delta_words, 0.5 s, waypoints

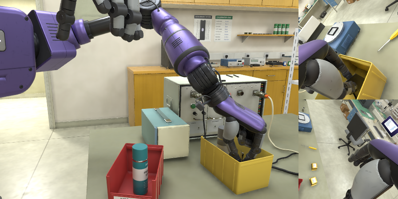R -115 -28 502, 0 100 0, 85 0 -53, 168, tips 26 -18 216, 37 182 218, 7 183 219, -22 184 213, -49 181 180. L 342 416 769, 5 100 9, -97 2 26, 0, tips 28 -67 217, 30 -93 219, 11 -79 110, -18 -75 98, -39 -73 89. Camera 503, 0 24 97, 100 0 0

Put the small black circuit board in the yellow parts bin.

R right 0t500500500 L right 1 down 13 tipaway 0 open 1t503480493i503520492m500501500r500500500l501501500
